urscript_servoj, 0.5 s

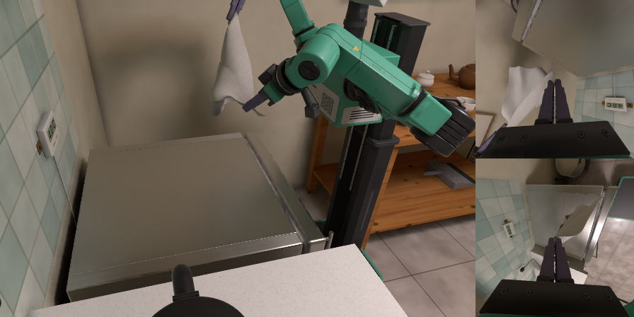R joints 156 27 -112 74 -48 90 137, 413 -31 413, 44 19 -88, -90 8 -43, 2. L joints -38 93 72 117 133 -76 -6, 431 212 263, 31 -68 -66, 74 61 -28, 2. Torso joints 691. Camera 657 911 598, -23 -80 -55, -96 26 2
servoj([2.7268, 0.4730, -1.9520, 1.2846, -0.8394, 1.5790, 2.3978]) # right
rq_move(249) # right
servoj([-0.6636, 1.6287, 1.2596, 2.0362, 2.3200, -1.3219, -0.1032]) # left
rq_move(247) # left
set_torso([0.691])

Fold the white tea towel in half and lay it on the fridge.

servoj([2.7187, 0.4401, -1.8855, 1.2684, -0.9123, 1.5933, 2.4349]) # right
rq_move(255) # right
servoj([-0.7622, 1.5803, 1.1544, 2.1793, 2.2978, -1.0728, -0.2709]) # left
rq_move(253) # left
